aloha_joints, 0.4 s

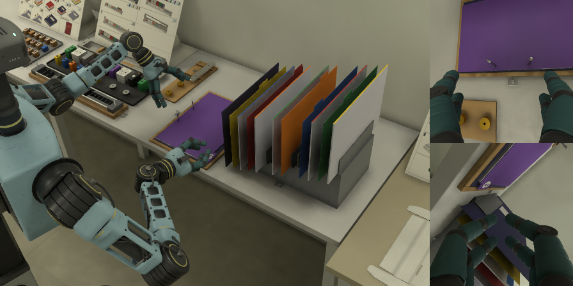R joints 26 31 -68 112 -39 -62 32, 532 -43 88, 97 15 -21, 2 76 64, 10, tips 19 -13 131, 19 13 131, -19 13 131, -19 -13 131. L joints 45 27 -15 68 57 -87 16, 635 260 95, 32 -44 -84, -94 -23 -24, 112, tips 19 66 131, 19 -66 131, -19 -66 131, -19 66 131. Torso joints 674. Base. Camera -123 -1065 1211, 42 61 -67, 79 -62 -7
[0.789, 0.476, -0.264, 1.181, 0.995, -1.510, 0.279, 1.00, 0.019, 0.066, 0.131, 0.019, -0.066, 0.131, -0.019, -0.066, 0.131, -0.019, 0.066, 0.131, 0.462, 0.537, -1.190, 1.954, -0.684, -1.074, 0.551, 0.09, 0.019, -0.013, 0.131, 0.019, 0.013, 0.131, -0.019, 0.013, 0.131, -0.019, -0.013, 0.131, 0.674, 0.000, 0.000, 0.000]

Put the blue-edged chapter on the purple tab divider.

[0.790, 0.476, -0.265, 1.182, 0.994, -1.511, 0.280, 1.00, 0.019, 0.066, 0.131, 0.019, -0.066, 0.131, -0.019, -0.066, 0.131, -0.019, 0.066, 0.131, 0.576, 0.828, -1.243, 1.998, -0.811, -0.913, 0.352, 0.09, 0.019, -0.013, 0.131, 0.019, 0.013, 0.132, -0.019, 0.013, 0.131, -0.019, -0.013, 0.131, 0.673, 0.000, 0.000, 0.000]
